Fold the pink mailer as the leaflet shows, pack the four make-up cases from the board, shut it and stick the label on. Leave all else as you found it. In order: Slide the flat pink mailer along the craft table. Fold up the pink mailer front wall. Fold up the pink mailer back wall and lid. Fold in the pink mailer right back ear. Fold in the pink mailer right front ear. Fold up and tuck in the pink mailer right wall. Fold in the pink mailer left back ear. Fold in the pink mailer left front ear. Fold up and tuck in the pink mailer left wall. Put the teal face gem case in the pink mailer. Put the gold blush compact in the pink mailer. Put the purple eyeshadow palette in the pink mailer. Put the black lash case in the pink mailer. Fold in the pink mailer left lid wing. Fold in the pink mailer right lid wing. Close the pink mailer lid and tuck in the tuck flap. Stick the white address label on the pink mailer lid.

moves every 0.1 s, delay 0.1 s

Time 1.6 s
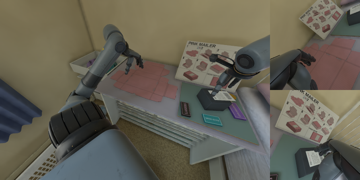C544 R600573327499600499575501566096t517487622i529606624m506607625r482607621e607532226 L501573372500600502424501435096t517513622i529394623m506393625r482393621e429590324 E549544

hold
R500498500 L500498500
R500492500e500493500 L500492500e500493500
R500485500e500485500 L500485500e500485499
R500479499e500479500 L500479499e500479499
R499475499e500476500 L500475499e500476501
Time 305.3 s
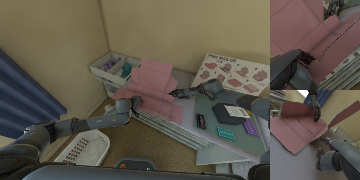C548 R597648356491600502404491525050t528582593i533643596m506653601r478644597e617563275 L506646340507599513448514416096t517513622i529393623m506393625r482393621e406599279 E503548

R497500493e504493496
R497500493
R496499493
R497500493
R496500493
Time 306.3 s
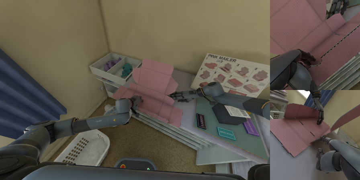C548 R593647349492600502404491525049t528582593i533642597m506653601r478644597e621558269 L506646340507599513448515416096t517513622i529393623m506393625r482393621e406599279 E503548

hold
R499500498
Lt499499500
hold
hold
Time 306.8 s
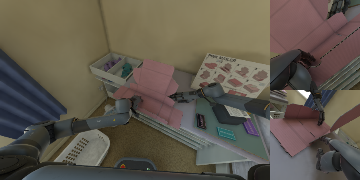C548 R593647347491600502404491525049t528582593i533642597m506653601r478644597e622557268 L506646340507599513448515416096t517513622i529393623m506393625r482393621e406599279 E503548

hold
hold
Lt501500500
hold
Lt501499500
hold
Lt500499500
Lt500498500
Lt501497501
hold
Lt500499500
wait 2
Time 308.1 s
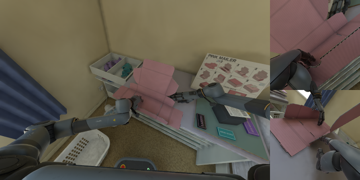C548 R593647347491600502404491525049t528582593i533642597m506653601r478644597e622557268 L506646340507599513448515416096t518508622i529393623m506393625r482393621e406599279 E503548

Lt500502501
Lt499503500
Lt499504500
hold
Lt500502500
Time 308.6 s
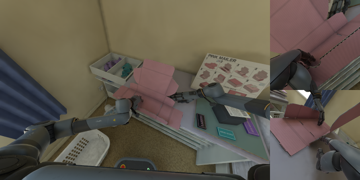C548 R593647347491600502404491525049t528582593i533642597m506653601r478644597e622557268 L506646340507599513448515416096t517513622i529393623m506393625r482393621e406599279 E503548

hold
hold
L499503499
L499507498
L499508498
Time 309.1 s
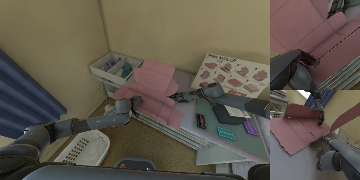C548 R593647347491600502404491525049t528582593i533642597m506653601r478644597e622557268 L506647340507599513448515416096t517513621i529393623m506393625r482393621e406599279 E503548

L499510498
L500511499
L500512500
L500514500m500503502
L499514500
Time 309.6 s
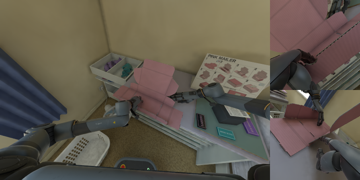C548 R593647348492600503404491525049t528582593i533642597m506653601r478644597e622557269 L506648341508598516448518417096t517513621i529393623m506391623r482393621e406601278 E503548

L499515500
L500515500m500504503
L500515500
Lm500505503
hold
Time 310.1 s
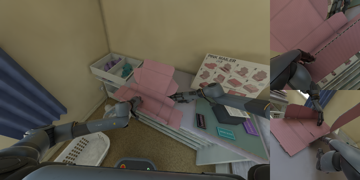C548 R593647348492600503404491525049t528582593i533642597m506653601r478644597e622557269 L506648341509598518448521417096t517514621i529393623m506391623r482393621e406602277 E503548

hold
L499516500m500506503
hold
L500517500m500506504
Lm500507504
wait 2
Lm500507503
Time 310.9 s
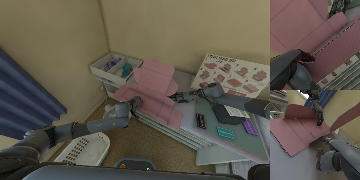C548 R593647348492600503404491525049t528582593i533642597m506653601r478644597e622557269 L506648341510598520449522417096t517514621i529393623m506392624r482393621e406602277 E503548

hold
Lm500507503
Lm500508503
hold
hold
hold
Lm500508503
hold
Lm500509503
hold
hold
hold
hold
Lm500509503
hold
hold
hold
hold
Lm500510503
hold
hold
L499518499
hold
hold
hold
hold
hold
hold
hold
hold
Lm500511503
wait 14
Lm500511504
R501503501
R501505497499500498500
R500506492498500496500
R499507490498500495500
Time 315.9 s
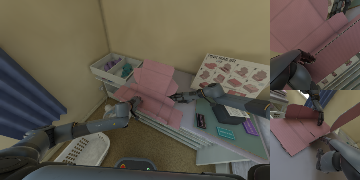C548 R593647347493600502404492526049t528582593i533643597m506653601r478644597e622557269 L506648341510598520448522417096t517513621i529393623m506393625r482393621e406602276 E503548

R497506491499500495500 Lm500512503
R495504491499500496500
R493503491499500498500
R492502492499501499500
R490501492499501499500
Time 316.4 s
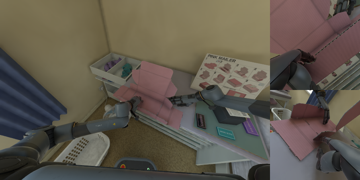C548 R591649341500600500404500527049t528582593i533642597m506653601r478644597e624553265 L506648341510598520448522417096t517513621i529393623m506393625r482393621e406602276 E503548

R489500494
R489501494 Lm500511502
R491501493499500500500
R493500491499501500500
R493499491500502500500 L499518499
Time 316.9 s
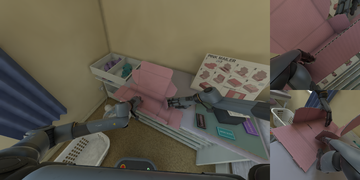C548 R586649336502600499404502528049t528582593i533643597m506652602r478644597e625551263 L506648341510598520448522417096t517513621i529393623m506393624r482393621e406602276 E503548

R492500491500502500500
R492500491500502501500
R491500492500503501500
R491500493499503500500 Lm500511504
R490500494499503500500 L499519499
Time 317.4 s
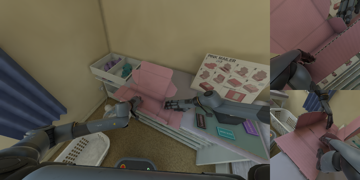C548 R581648330501600500406501533049t528582593i533643597m506652603r478644597e626548258 L506648341510598519448522417096t517513621i529393623m506393624r482393621e406602277 E503548

R489501495500503500500
R490501495
L499519499
R499502502
Lm500512504
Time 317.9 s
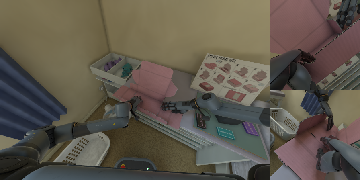C548 R576647326501600500407501537049t528582593i533643597m506652602r478644597e627547256 L506648341510598520448522417096t517513621i529393623m506393624r482393621e406602277 E503548

hold
R500502502499501500500
hold
hold
hold
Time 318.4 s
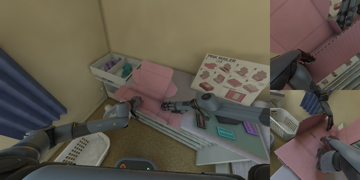C548 R576647326501600499407502538049t528582593i533643597m506653602r478644597e627547257 L506648341510597520449522417096t517513621i529393623m506393625r482393621e406602277 E503548

hold
hold
hold
R501502503
hold
Lm500511503
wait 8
Lm500511502
hold
hold
hold
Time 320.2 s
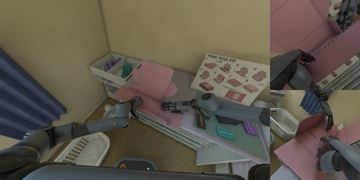C548 R576647326501600499407501538049t528582593i533643597m506653602r478644597e627547256 L506648341510598520449522417096t517513621i529393623m506393624r482393621e406602276 E503548

hold
Lm500511504
hold
hold
hold
hold
Lm500512504
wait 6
R497503501500501500500
R493504500500502500500
R491504500499502500500
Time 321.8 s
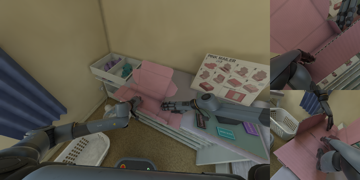C548 R575648326501600500408501539049t528582593i533643597m506653602r478644597e627547256 L506648341510598520449522417096t517513621i529393623m506393625r482393621e406602277 E503548

R491503501499502501500
R491503501500503501500
R491504500500503500500
R491503500
R491502501499502500500
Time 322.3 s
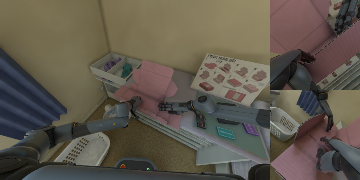C548 R570649325501600499410501543049t528582593i533643597m506653601r478644598e627547257 L506648341510598520449522417096t517513621i529393623m506393625r482393621e406602277 E503548

R491502502
R491502503500502500500
R491503504500502500500
R491503505
R493502508499501500500
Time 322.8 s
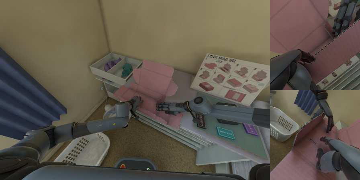C548 R565649325501600499411501547049t528582593i533643597m506653601r478644598e626547259 L506648341510598520449522417096t517513621i529393623m506393625r482393621e406602277 E503548

R496502510
R497502511
R497502511
hold
R500502504
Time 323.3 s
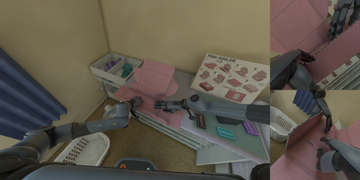C548 R563649329501600499412501547049t528582593i533643597m506653601r478644598e625548263 L506648341510598520449522417096t517513621i529393623m506393625r482393621e406602277 E503548

hold
Lm500512503
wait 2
R501503503
R502504505
hold
